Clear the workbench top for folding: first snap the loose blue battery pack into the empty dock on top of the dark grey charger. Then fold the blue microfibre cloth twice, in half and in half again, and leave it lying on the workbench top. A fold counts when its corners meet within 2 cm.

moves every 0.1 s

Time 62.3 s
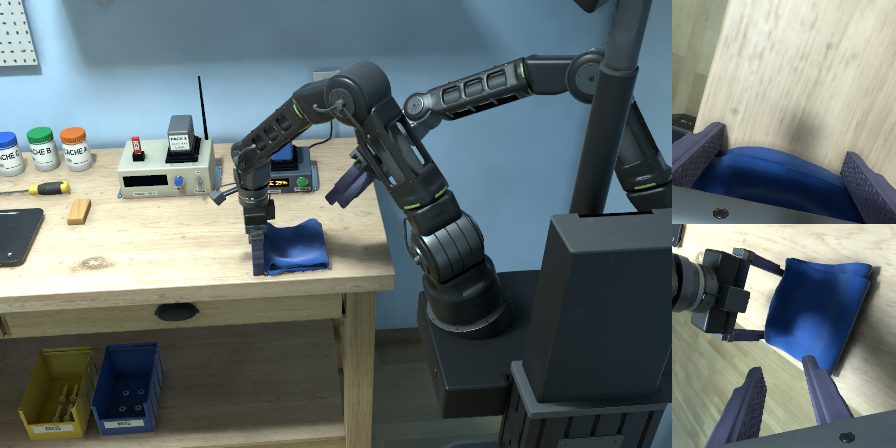C534 R494711571434574488552557563036e612628549 L449748573497600500482500598110e506629533

R490513493513487500500
R490513493512487501500
R490513493512487501496
R491513494513487500500
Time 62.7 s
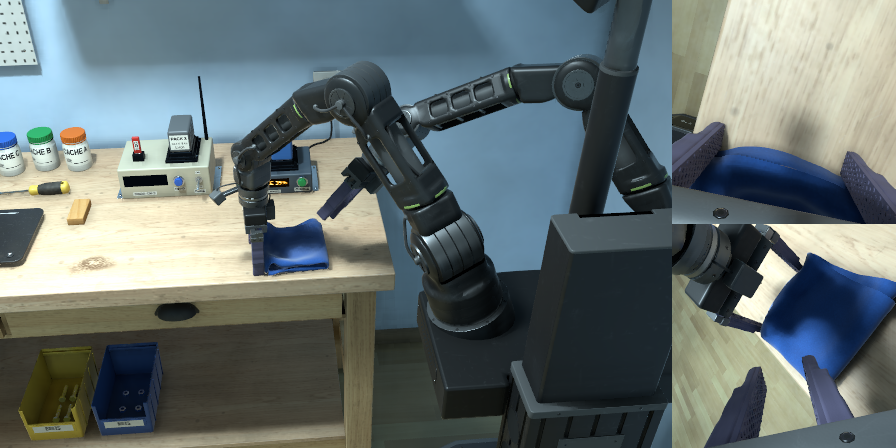C534 R489716568435575489539545580036e607632550 L449748573497600500482500598110e506629533

R491513493513487500495
R490513493513487501505
R490513493513487501500
R490512494513487500500
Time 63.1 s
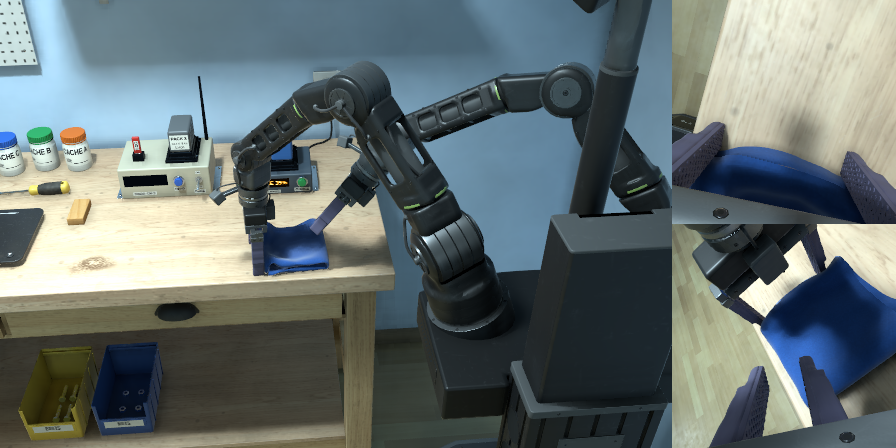C534 R484723566437577491521528594031e602635550 L449748573497600500482500598110e506629533

R491513494513487500496
R491514494513487501500
R490514493513487501495
R490516494511488500505
